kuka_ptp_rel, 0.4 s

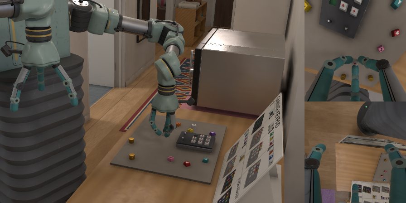R joints 109 39 -89 130 -106 111 146, 353 -144 320, 0 0 -100, 0 100 0, 142, tips 0 -82 147, 71 41 147, -71 41 147. L joints 66 61 -85 118 -138 98 17, 398 303 76, -1 0 -100, 98 -21 -1, 15, tips 0 16 147, 13 -8 146, -13 -8 146. Torso joints 502. Base. Camera 1136 -648 690, -59 71 -38, 76 65 4

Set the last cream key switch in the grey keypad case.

L: PTP_REL {A1 1.41, A2 4.44, A3 0.23, A4 -13.47, A5 6.93, A6 -4.87, A7 -21.01}
L: GRIP(0.1)
